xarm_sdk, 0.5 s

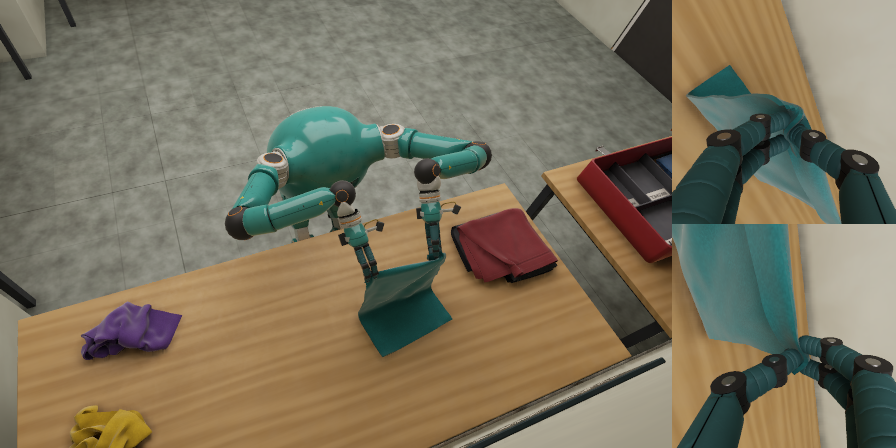R 609 -109 1069, 75 9 -66, 66 -11 74, 0, tips 0 6 141, 12 20 145, -12 20 146. L 611 107 1070, 75 -10 -65, 56 -44 71, 0, tips 0 12 145, 12 -2 147, -12 -2 146. Base. Camera 1044 -476 2130, -48 27 -83, 37 92 8
right.set_servo_cartesian([608.8, -108.7, 1068.8, 131.4, -8.0, 89.8])
right.set_gripper_position(0)
right.move_thumb(0.0, 6.5, 141.3)
right.move_index(11.5, 19.6, 145.1)
right.move_middle(-11.5, 19.8, 146.2)
left.set_servo_cartesian([610.6, 107.3, 1069.6, 132.7, -16.0, 68.3])
left.set_gripper_position(0)
left.move_thumb(0.0, 11.8, 145.4)
left.move_index(11.5, -2.2, 146.8)
left.move_middle(-11.5, -1.8, 145.7)
base.move(0.0, 0.0, 0.0)

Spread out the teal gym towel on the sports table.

right.set_servo_cartesian([561.5, -108.5, 1017.1, 138.7, -8.2, 90.0])
right.move_thumb(0.0, 25.1, 128.0)
right.move_index(11.5, 1.6, 138.1)
right.move_middle(-11.5, 0.4, 138.3)
left.set_servo_cartesian([564.0, 107.9, 1016.8, 139.5, -13.6, 65.8])
left.move_thumb(0.0, -3.1, 138.5)
left.move_index(11.5, 9.7, 140.9)
left.move_middle(-11.5, 6.9, 140.8)
